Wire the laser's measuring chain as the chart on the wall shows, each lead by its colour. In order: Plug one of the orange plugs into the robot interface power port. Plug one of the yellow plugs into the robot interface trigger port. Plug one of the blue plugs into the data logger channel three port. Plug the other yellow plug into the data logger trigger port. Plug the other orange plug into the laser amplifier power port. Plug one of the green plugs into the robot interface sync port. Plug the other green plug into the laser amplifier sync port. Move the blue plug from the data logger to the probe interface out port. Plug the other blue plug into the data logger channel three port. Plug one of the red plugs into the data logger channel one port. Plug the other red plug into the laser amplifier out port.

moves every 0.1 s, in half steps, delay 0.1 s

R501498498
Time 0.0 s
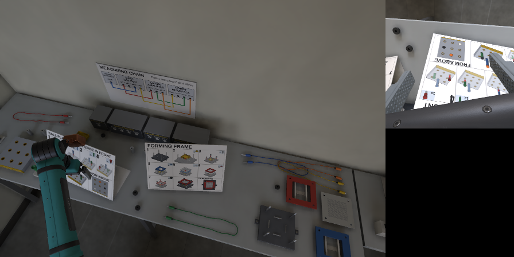C555 R376737345500600500400500496110

B500498500
B501492500
B501483500
B502474500
R505496496 B503465500
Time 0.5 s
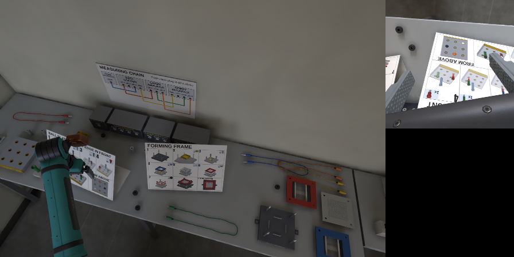C555 R381737346500600500400500496110

B503458500
B503451500
B504445500
B505440500
B505436499
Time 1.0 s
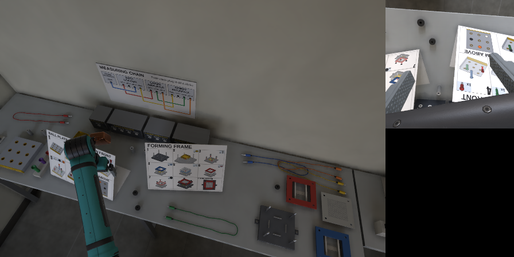C555 R406737349500600500400500496110

B505432499
B505430500
B505429500
B505428500
B506429500
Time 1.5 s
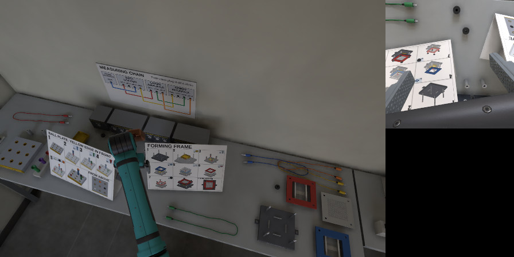C555 R443737353500600500400500496110

B506431500
B505435499
B504439499
B504444500
B504449500
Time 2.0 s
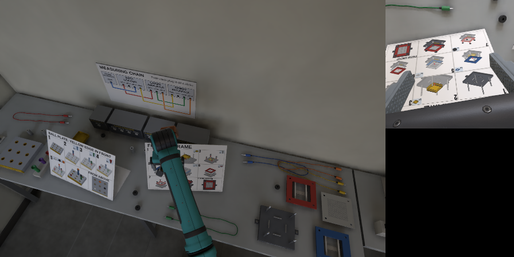C555 R478737357500600500400500496110

B504456500
B503464500
B502472500
B501481500
B501489500
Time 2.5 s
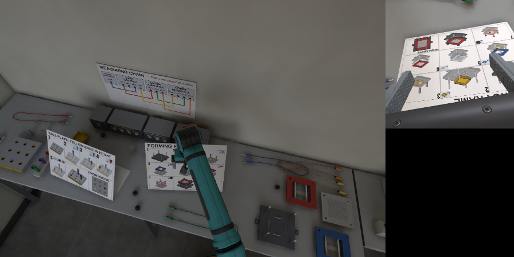C555 R498737359500600500400500496110

hold
hold
hold
hold
hold
R501502513504486501495
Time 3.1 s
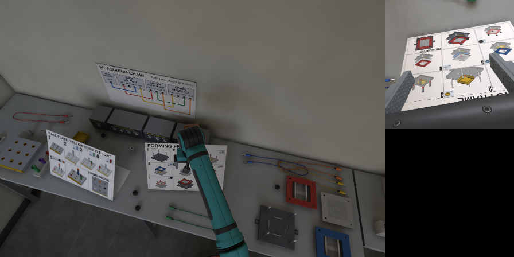C555 R500737360500600500400500496110

R498506530507468500486
R496512554513448502500
R494516567515434506490
R491520575516426512500
R490520576514424518491
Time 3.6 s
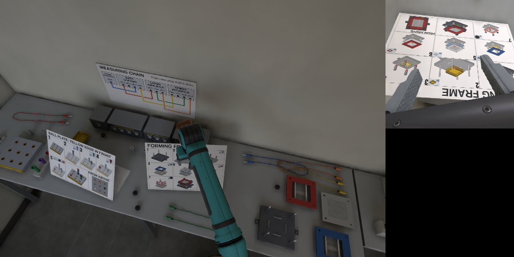C555 R499739369497600506406499465086

R487518577512424524500
R487518577508424530490
R485518576506426536500
R485518573502428541491
R484516570497430545500
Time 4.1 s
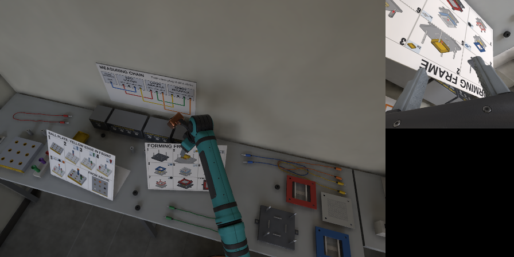C555 R495744386473596505442488420058

R485516566492432549493
R486524554488438548500
R489532536484448543500
R493544510482466532500
R495550486484480518489
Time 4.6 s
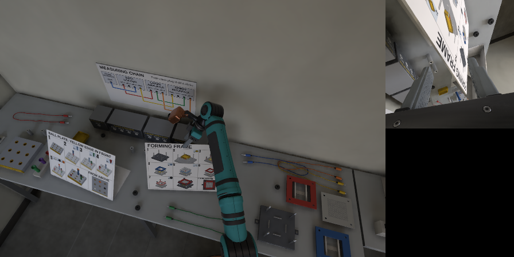C555 R492750398446582479491470405051

R498540462489492509500
R499522447490498503490
R500500446
R501486451497500500470
R499486467
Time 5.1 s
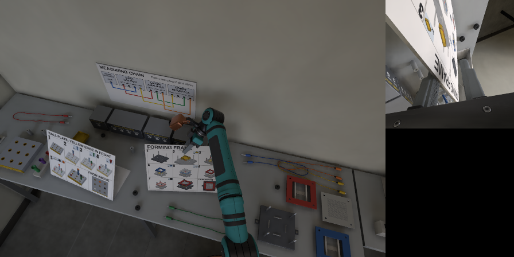C555 R491756390443576470498462407020

hold
hold
hold
hold
hold
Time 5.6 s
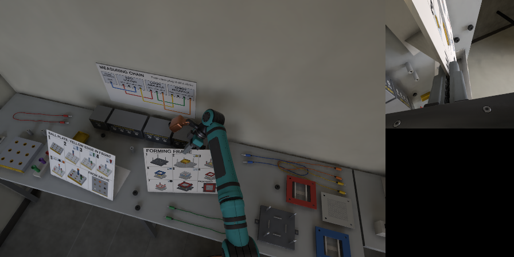C555 R491755387442575468499460408003

R498490489504506501500
R494482478502512501500
R488486462499522502500
R486496448492528501500
R486510443487528501500
R487518449488526499500
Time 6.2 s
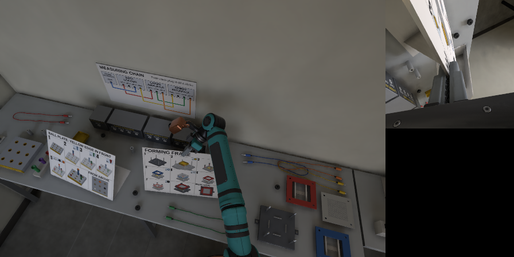C555 R489753382439575474489459409002

R491522464493518500500
R495522479
hold
hold
hold
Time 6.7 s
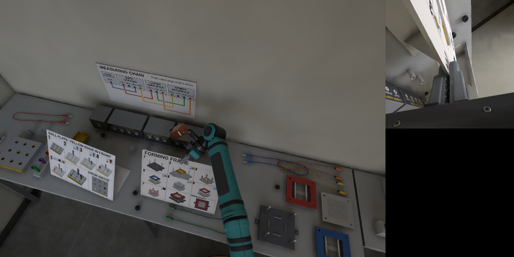C555 R488757375435572476478452415003

hold
R501496498500500500500
hold
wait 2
R501496498500500500500
hold
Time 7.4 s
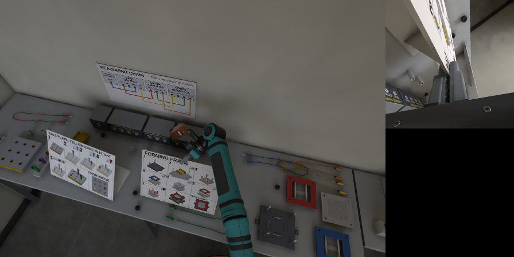C555 R488757375435572475478451415002

hold
hold
R502496497502500501540
R501498498502500501540
R501498498500500500540
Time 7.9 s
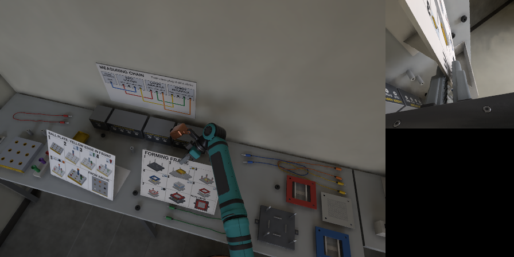C555 R488757375434571475478451416019

R500500497500500500520
R500498497
R503484507507500497500
R508460520508500496500
R535446533507508490500
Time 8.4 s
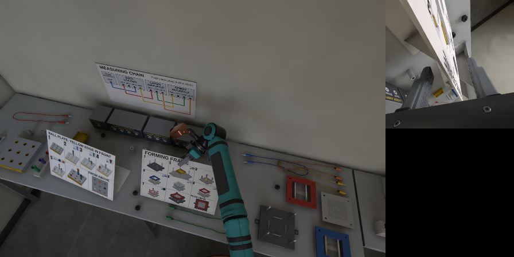C555 R488756376435572477478453415050

R575444539506520485500
R619464534506536477497
R648492520507548473500
R665518510506556467500
R671530505505560466500
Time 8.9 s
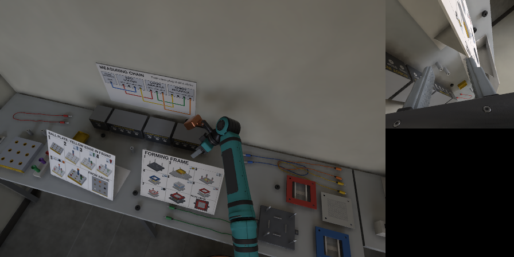C555 R505748383441580490458460419047

R674532504502562467500
R676532501499562467497
R678532500496564468500
R676532498495564469500
R676532498494566471500
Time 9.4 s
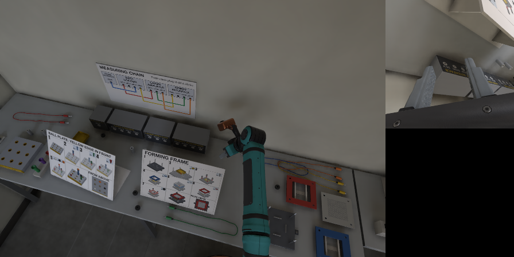C555 R546756384465592514416475451044

R674532497493566473497
R676530496491566474500
R675530493489568477500
R675530493488568479500
R675530493488568482500
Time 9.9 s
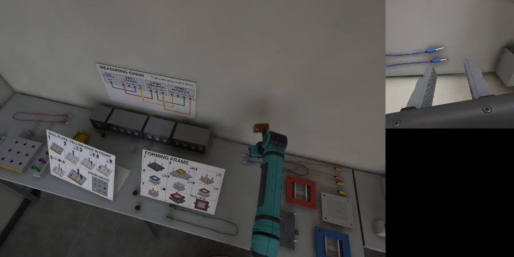C555 R584763384490598519401490499041

R672530493487570483500
R672528491488570486496
R671530492487572488500
R669530491488572489500
R669530491489572492500
